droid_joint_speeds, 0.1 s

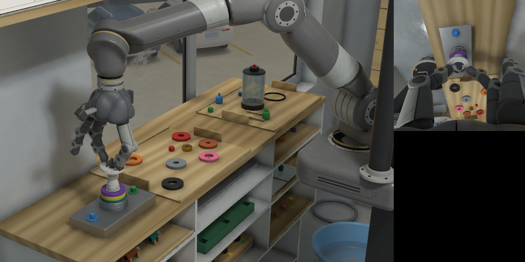R joints -60 38 -10 67 -22 89 32, 452 537 156, 4 0 -100, 99 -11 4, 31, tips 0 -27 176, 30 98 175, 0 27 179, -30 94 176. Torso joints 664. Base. Camera -487 1555 812, 52 -76 -39, -82 -57 1

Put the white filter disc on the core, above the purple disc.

[0.05, 0.10, 0.03, 0.00, 0.07, -0.06, -0.02, 0.90, 0.000, 0.000, 0.000, 0.000, 0.000, 0.000, 0.000, 0.000, 0.000, 0.000, 0.000, 0.000, 0.000, 0.000, 0.000, 0.00]
